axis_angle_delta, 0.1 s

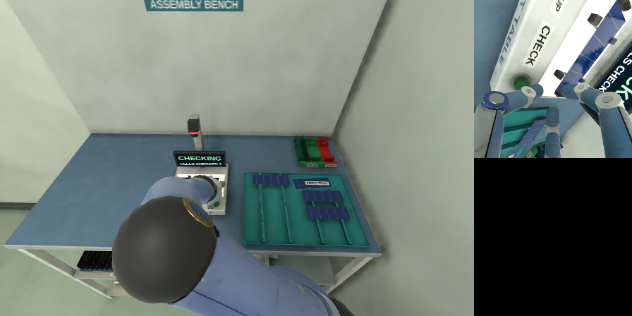R 482 240 91, 57 0 -82, 82 -1 57, 28, tips 0 -23 147, 19 11 146, -19 11 146. Base. Head 0 46. Camera 20 149 738, 70 0 -72, 0 -100 0

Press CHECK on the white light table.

position: 1.8 4.1 0.4; rotation: -0.70 -0.69 -0.17 0.3; gripper: 2.9; thumb: 0.0 0.0 -0.1; index: 0.1 -0.1 0.0; middle: 0.1 0.0 0.0
base: 0.0 0.0 0.0
